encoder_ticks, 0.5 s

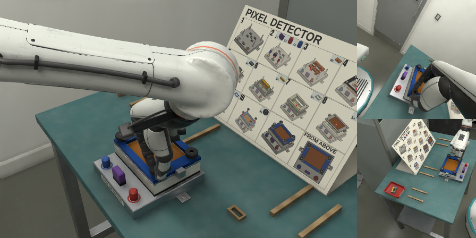R joints 35 1 107 5 101 -143, 455 -126 98, 0 0 -100, 36 93 0, 8, tips 22 47 177, 22 89 178, 10 64 89, -14 61 79, -32 59 72. Torso joints 355. Base. Camera 68 -517 611, 61 52 -59, 64 -77 -2
2449,2059,3266,2104,3197,418,8,22,47,177,22,89,178,10,64,89,-14,61,79,-32,59,72,355,0,0,2048

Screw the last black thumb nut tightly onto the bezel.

2464,1953,3377,2224,2986,707,0,24,58,174,24,78,175,10,64,89,-15,62,79,-31,59,72,355,0,0,2048
